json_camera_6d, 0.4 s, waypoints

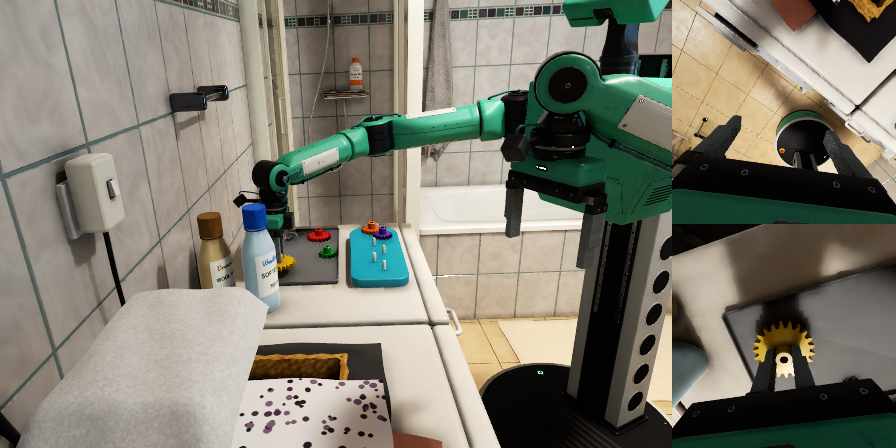R -145 81 1193, 4 93 35, 10 -36 93, 21. L 285 25 640, 5 94 35, -43 -30 85, 110. Camera 533, -4 -94 -35
{"right": {"position": [-0.145, 0.081, 1.193], "rotation": [-0.994, 0.000, 0.112, 0.105, -0.355, 0.929], "gripper": 0.021}, "left": {"position": [0.285, 0.025, 0.640], "rotation": [-0.901, 0.189, -0.389, -0.430, -0.297, 0.852], "gripper": 0.110}}

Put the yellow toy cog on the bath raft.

{"right": {"position": [-0.078, 0.023, 1.200], "rotation": [-0.991, -0.002, 0.134, 0.126, -0.350, 0.928], "gripper": 0.000}, "left": {"position": [0.286, 0.024, 0.640], "rotation": [-0.901, 0.188, -0.390, -0.431, -0.297, 0.852], "gripper": 0.110}}
